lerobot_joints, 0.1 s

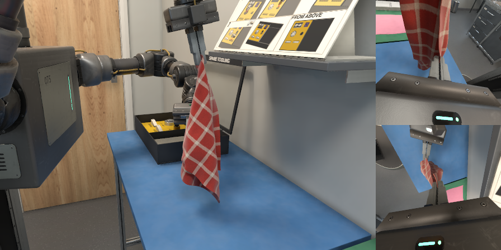R joints 152 3 -115 95 -65 47 -103, 472 -43 391, 22 -1 -97, 94 25 22, 2. L joints 93 37 -98 114 -23 20 -104, 458 -4 183, -14 -88 -46, -98 18 -4, 2. Torso joints 643. Base. Camera 373 -690 434, 10 95 -30, 99 -11 1
{"right_j1.pos": 152.0, "right_j2.pos": 3.3, "right_j3.pos": -114.8, "right_j4.pos": 94.7, "right_j5.pos": -64.7, "right_j6.pos": 47.1, "right_j7.pos": -103.4, "right_grip.pos": 2, "left_j1.pos": 93.0, "left_j2.pos": 36.9, "left_j3.pos": -97.5, "left_j4.pos": 114.2, "left_j5.pos": -22.8, "left_j6.pos": 19.5, "left_j7.pos": -103.5, "left_grip.pos": 2, "t1.pos": 643.2, "forward.pos": 0.0, "left.pos": 0.0, "turn_left.pos": 0.0}

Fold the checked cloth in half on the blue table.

{"right_j1.pos": 150.9, "right_j2.pos": 5.5, "right_j3.pos": -112.0, "right_j4.pos": 95.5, "right_j5.pos": -69.0, "right_j6.pos": 47.2, "right_j7.pos": -86.5, "right_grip.pos": 0, "left_j1.pos": 96.6, "left_j2.pos": 37.1, "left_j3.pos": -97.5, "left_j4.pos": 117.8, "left_j5.pos": -26.7, "left_j6.pos": 16.6, "left_j7.pos": -98.5, "left_grip.pos": 0, "t1.pos": 643.2, "forward.pos": 0.0, "left.pos": 0.0, "turn_left.pos": 0.0}
